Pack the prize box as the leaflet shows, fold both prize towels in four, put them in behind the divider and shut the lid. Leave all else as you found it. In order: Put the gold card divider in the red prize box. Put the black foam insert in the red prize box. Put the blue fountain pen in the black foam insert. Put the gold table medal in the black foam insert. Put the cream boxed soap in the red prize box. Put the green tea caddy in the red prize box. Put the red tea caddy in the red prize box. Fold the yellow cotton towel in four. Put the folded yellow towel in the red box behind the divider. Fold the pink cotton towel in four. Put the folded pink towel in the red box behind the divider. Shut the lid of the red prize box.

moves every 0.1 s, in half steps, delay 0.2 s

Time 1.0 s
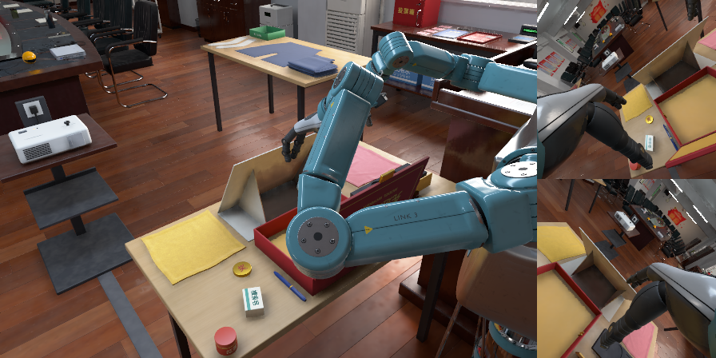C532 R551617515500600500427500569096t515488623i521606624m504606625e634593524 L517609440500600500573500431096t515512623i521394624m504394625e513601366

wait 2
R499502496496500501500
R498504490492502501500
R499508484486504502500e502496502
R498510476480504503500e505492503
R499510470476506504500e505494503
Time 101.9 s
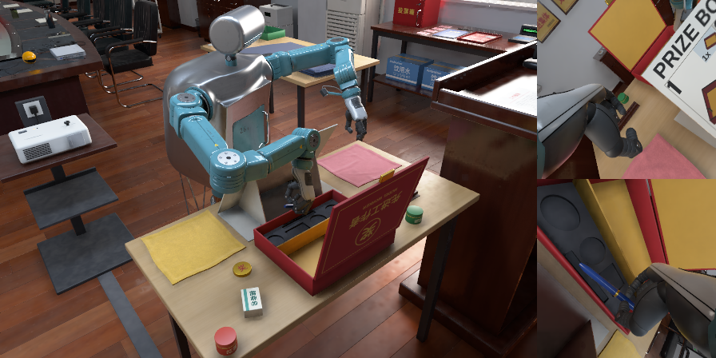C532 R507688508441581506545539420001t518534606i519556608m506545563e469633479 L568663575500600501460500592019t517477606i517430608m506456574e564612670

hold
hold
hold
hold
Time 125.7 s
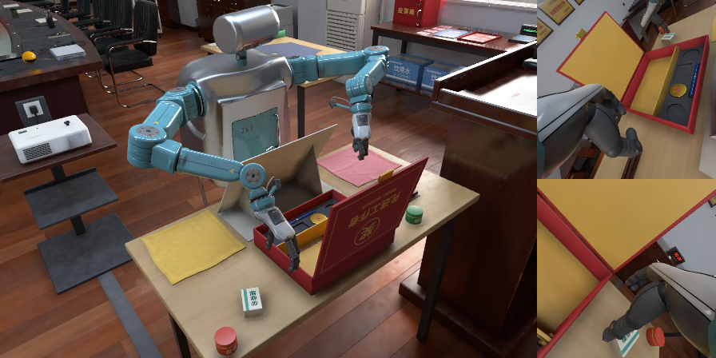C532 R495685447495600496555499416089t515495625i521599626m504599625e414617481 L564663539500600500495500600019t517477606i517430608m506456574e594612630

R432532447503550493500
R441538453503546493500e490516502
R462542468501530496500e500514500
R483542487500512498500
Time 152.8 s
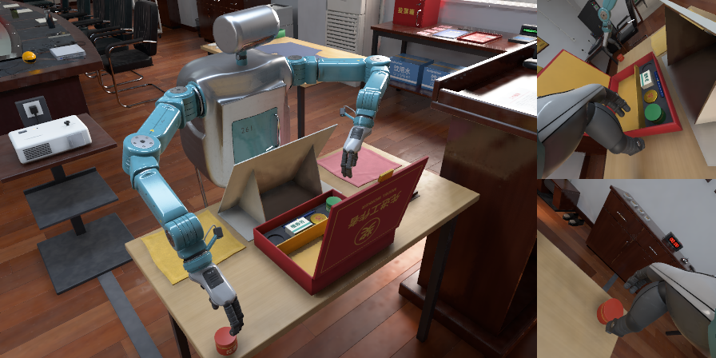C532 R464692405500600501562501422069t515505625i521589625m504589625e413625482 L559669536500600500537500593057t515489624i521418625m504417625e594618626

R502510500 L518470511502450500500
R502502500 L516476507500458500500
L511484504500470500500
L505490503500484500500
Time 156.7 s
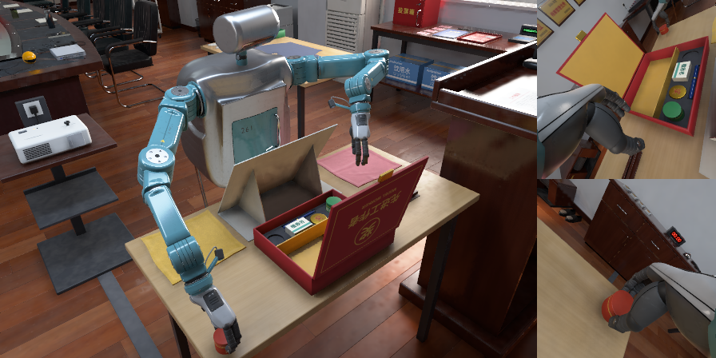C532 R464704404500600500562500421046t515512625i522573626m504573625e418633483 L563662539501600500495500600057t515489624i521418625m504417625e594615629

R505468515500488500500
R512454532502472498500e462468501
R519444552504458497500
R521440563504450497500
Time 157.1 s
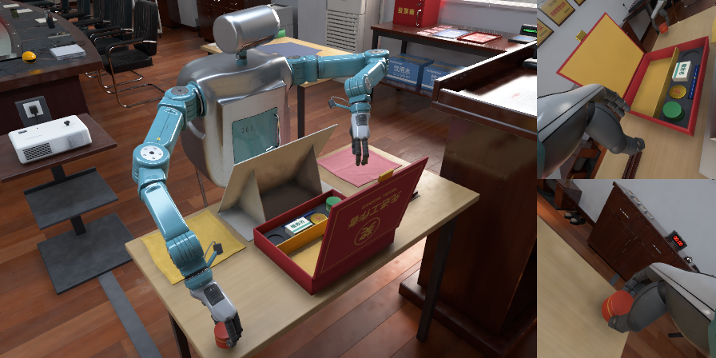C532 R465698407501600501569500428046t515512625i522573626m504573625e413629482 L563662539500600500495500600057t515489624i521418625m504417625e594615629

R524436569504446497500
R524438571506444497500
R526444571506444499500
R527456572506444499500
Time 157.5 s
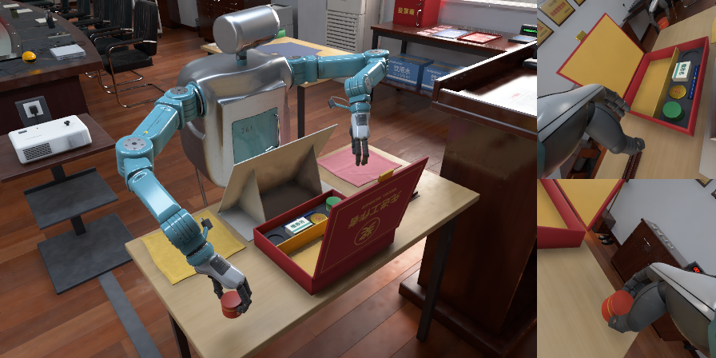C532 R470685421502600503591500458045t515512625i522573626m504573625e405624483 L563662539500600500495500600057t515489624i521418625m504417625e594615629

R527466572506444499500
R525478575506444501500e511490496
R527488576505444503500
R527496576505444503500
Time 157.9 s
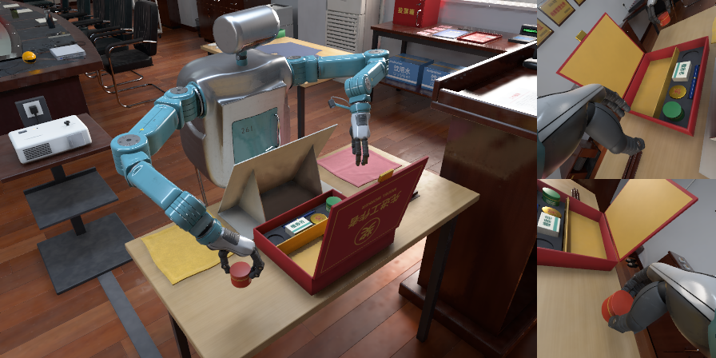C532 R475678436499600506600501497045t515512625i522573626m504573625e405622483 L563662539501600500495500600057t515489624i521418625m504417625e594615629

R529498576506444501500
R527498574506444501500
R529500576505444503500
R527500576505446503500e537498494
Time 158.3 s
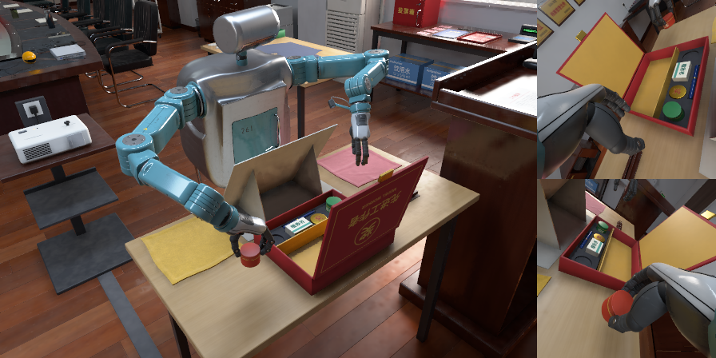C532 R481677452495600508593502538045t515512625i522573626m504573625e409622482 L563662539501600500495500600057t515489624i521418625m504417625e594615629

R528500578505446503500e541496493
R527500576505446503500e544500494
R529502576505446503500e548504496
R529500574505446503500e554502497
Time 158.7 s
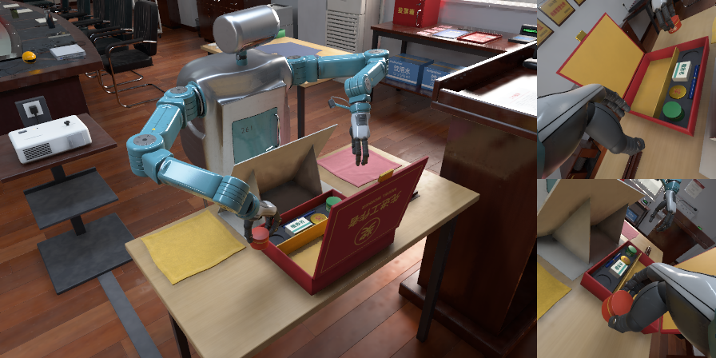C532 R487677469489599507571502571045t515512625i522573626m504573625e417622481 L563662539501600500495500600057t515489624i521418625m504417625e594615629

R527502574505444503500e557502500
R527508572505446503500e559506502
R524520567505448503500e558512506
R516546544502458502500e550524508
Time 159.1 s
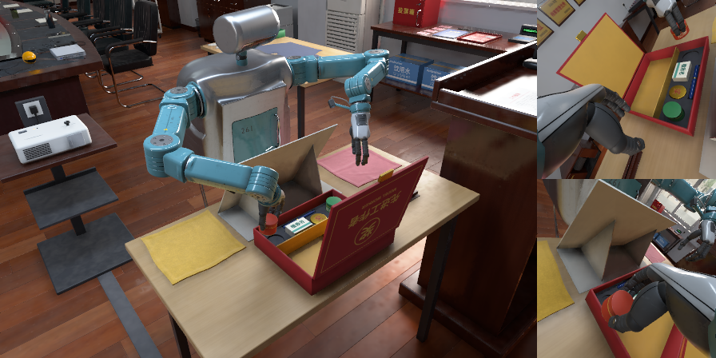C532 R492678484485599505537501593045t515512625i522572626m504573625e429623481 L563662539501600500495500600057t515489624i521418625m504417625e594615629

R508566521502470502500e538532510
R501566508502484502500e526532508
R500552502t502512499i499492498e513524504
R500528500
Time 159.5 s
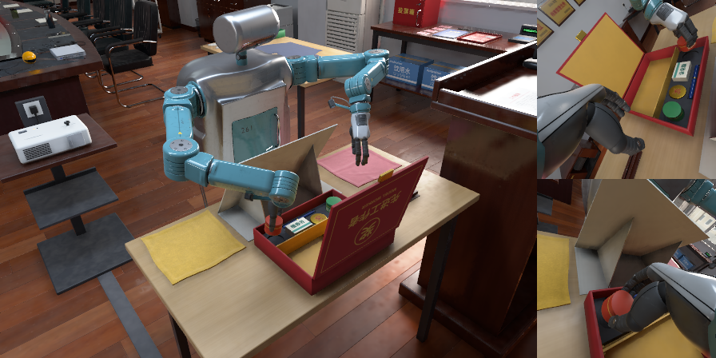C532 R494689491482598503514499599045t515512625i522572626m504573625e437629483 L563662539501600500495500600057t515489624i521418625m504417625e594615629

hold
hold
hold
R503510504498500500500
R505520507496500501500
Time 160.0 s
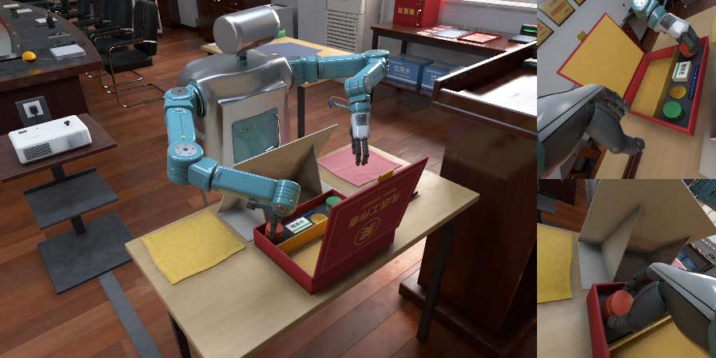C532 R494693491482598503514500599045t516512625i521572625m504573625e438630483 L563662539501600500495500600057t515489624i521418625m504417625e594615629

R503520506
R502512502
R504508499
R506504499
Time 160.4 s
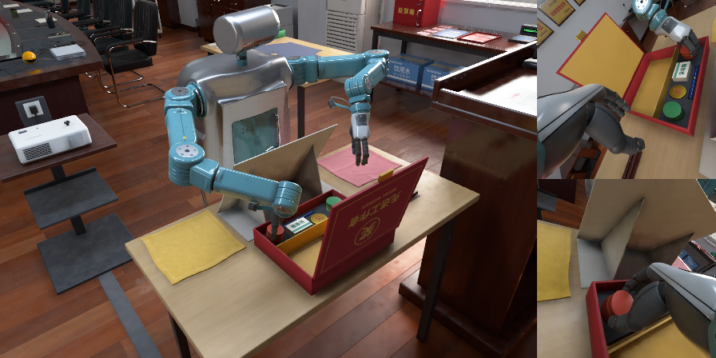C532 R495696491482598501514501599045t516512625i521572625m504573625e439632484 L563662539501600500495500600057t515489624i521418625m504417625e594615629

R508502499
R508500499
R500502500499500492500t500512499
R494504501497500482500
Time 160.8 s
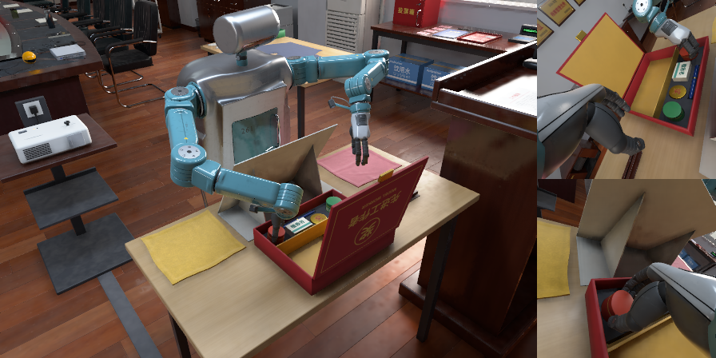C532 R496697491482598501514501599045t517512625i521572625m504573625e440633484 L563662539501600500495500600057t515489624i521418625m504417625e594615629

R488506502496500476500
R488506502498500476500t498512499
R494508501500500486500
R498506500
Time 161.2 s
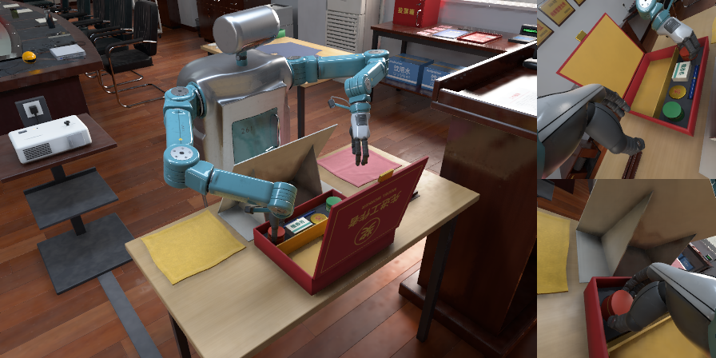C532 R495698491494600499514502599045t517512625i521572625m504572625e431633483 L563662539501600500495500600057t515489624i521418625m504417625e594615629

R500506500
R500506500500500500500
hold
hold
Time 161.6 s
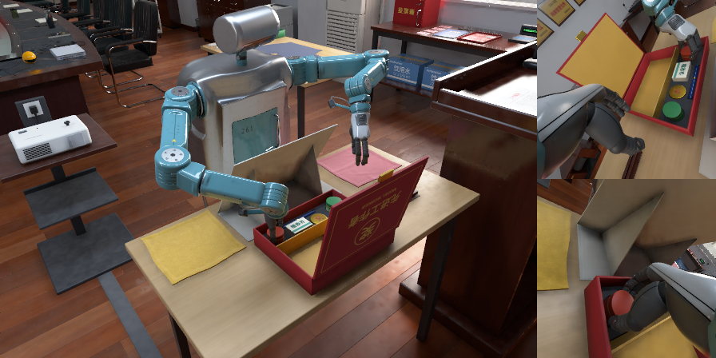C532 R495698492499600499515501599045t516512625i521572625m504572625e429633482 L563662539501600500495500600057t515489624i521418625m504417625e594615629

R500500500
hold
hold
hold
R500500500
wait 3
Rt499509499i500495499m500498499 L515502493500492500500
Rt500503500i500499500m500499500 L532502484500484500500
